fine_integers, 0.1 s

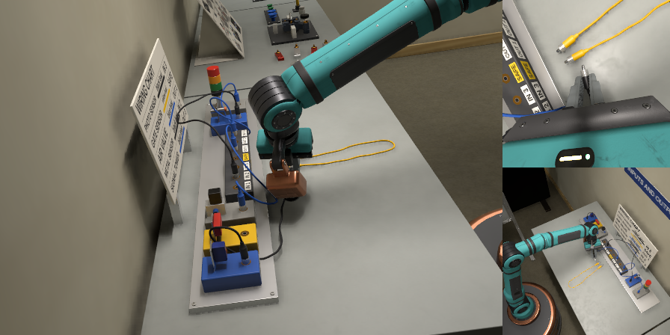R 645 -222 35, -23 -37 -90, -85 52 0, 12. Camera 1005 703 627, -24 -83 -50, -93 35 -14
64469,-22230,3452,13385,-23848,3022,1245

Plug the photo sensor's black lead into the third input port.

63483,-22147,6483,13746,-24774,2125,0
